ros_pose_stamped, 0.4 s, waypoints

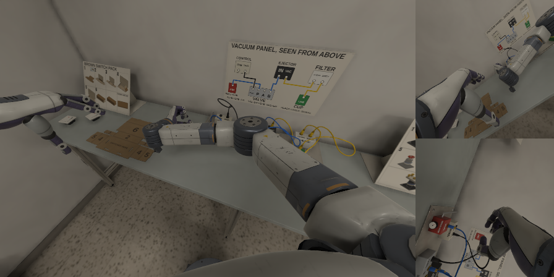R 678 -65 193, 28 -90 -32, 96 27 9, 12, tips 17 28 106, 18 66 107, 7 43 74, -10 40 66, -21 39 60. L 459 220 377, 26 -22 -94, -72 60 -35, 96, tips 15 12 123, 21 -106 124, 4 -106 125, -13 -107 122, -28 -104 102. Base. Head -13 46. Camera 128 -19 618, 68 -16 -72, -23 -97 0
right_pose: {position: {x: 0.6780, y: -0.0650, z: 0.1934}, orientation: {x: 0.512, y: 0.632, z: -0.323, w: 0.483}}
right_gripper: {position: 0.0120}
right_thumb: {thumb_x: 0.0170, thumb_y: 0.0278, thumb_z: 0.1062}
right_index: {index_x: 0.0176, index_y: 0.0661, index_z: 0.1075}
right_middle: {middle_x: 0.0066, middle_y: 0.0435, middle_z: 0.0736}
right_ring: {ring_x: -0.0096, ring_y: 0.0402, ring_z: 0.0660}
right_little: {little_x: -0.0214, little_y: 0.0388, little_z: 0.0597}
left_pose: {position: {x: 0.4590, y: 0.2202, z: 0.3771}, orientation: {x: -0.416, y: 0.892, z: -0.159, w: 0.073}}
left_gripper: {position: 0.0960}
left_thumb: {thumb_x: 0.0150, thumb_y: 0.0120, thumb_z: 0.1231}
left_index: {index_x: 0.0211, index_y: -0.1057, index_z: 0.1242}
left_middle: {middle_x: 0.0040, middle_y: -0.1062, middle_z: 0.1253}
left_ring: {ring_x: -0.0125, ring_y: -0.1069, ring_z: 0.1215}
left_little: {little_x: -0.0281, little_y: -0.1044, little_z: 0.1022}
base: {forward: 0.0000, left: 0.0000, turn_left: 0.000}
head: {pan: -0.234, tilt: 0.801}

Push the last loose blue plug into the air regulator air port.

finished: true
